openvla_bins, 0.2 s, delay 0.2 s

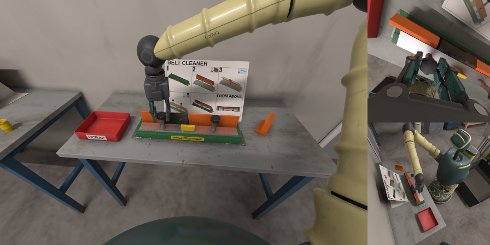R -92 -33 552, 0 75 67, 100 -7 7, 38. Camera 1286, 0 -75 -67

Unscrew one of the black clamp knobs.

128 128 128 128 75 80 0
